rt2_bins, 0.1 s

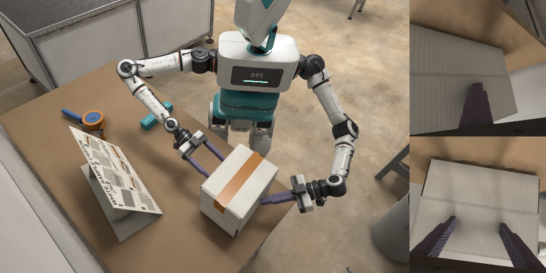R 460 -135 926, 54 77 -34, -82 57 -1, 90. L 582 47 915, 9 -89 -44, 99 10 0, 0. Base. Camera 1043 -171 1853, -63 -2 -78, -7 100 3

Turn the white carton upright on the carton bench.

0 128 128 137 119 116 129 76 128 128 137 128 128 128 255 128 128 128
